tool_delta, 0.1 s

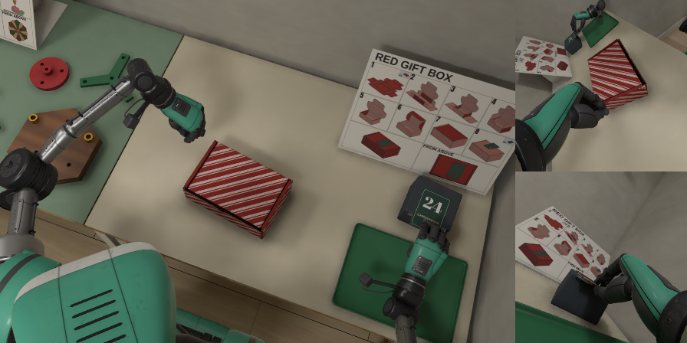R 442 1143 347, 40 49 77, 22 -87 44, 0, tips 15 40 124, 22 52 126, 4 53 125, -13 50 123, -27 49 110. L -152 1086 564, -8 100 3, -94 -8 33, 0, tips 14 -53 121, 22 -49 124, 4 -52 125, -13 -51 122, -28 -53 109. Base. Camera 1226, 2 92 40, 100 -2 0

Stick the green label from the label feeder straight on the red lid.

R500504498t502520492i498486494m500496498r502493497l500500500 L500500500t506478486i497515492m501508497r500499500l500499500 B500500500
